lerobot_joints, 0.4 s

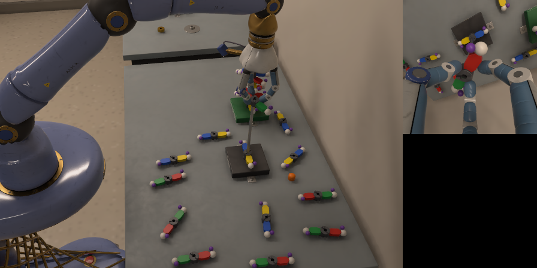R joints -8 45 1 56 -3 81 -24, 633 74 1031, -3 -5 -100, 84 54 -5, 26, tips 0 -21 147, 18 11 146, -18 11 146. Torso joints 536. Base. Camera 380 -711 1675, 11 72 -69, 99 -15 0
{"j1.pos": -7.8, "j2.pos": 44.9, "j3.pos": 1.2, "j4.pos": 56.3, "j5.pos": -3.3, "j6.pos": 81.1, "j7.pos": -23.6, "grip.pos": 18, "thumb_x.pos": 0.0, "thumb_y.pos": -21.4, "thumb_z.pos": 146.9, "index_x.pos": 17.7, "index_y.pos": 10.6, "index_z.pos": 146.3, "middle_x.pos": -18.4, "middle_y.pos": 10.9, "middle_z.pos": 146.3, "t1.pos": 535.8, "forward.pos": 0.0, "left.pos": 0.0, "turn_left.pos": 0.0}

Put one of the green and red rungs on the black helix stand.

{"j1.pos": -10.6, "j2.pos": 43.6, "j3.pos": -0.3, "j4.pos": 58.8, "j5.pos": -6.0, "j6.pos": 78.8, "j7.pos": -20.6, "grip.pos": 17, "thumb_x.pos": 0.0, "thumb_y.pos": -20.5, "thumb_z.pos": 146.8, "index_x.pos": 17.5, "index_y.pos": 10.3, "index_z.pos": 146.3, "middle_x.pos": -17.8, "middle_y.pos": 10.1, "middle_z.pos": 145.9, "t1.pos": 535.8, "forward.pos": 0.0, "left.pos": 0.1, "turn_left.pos": 0.0}
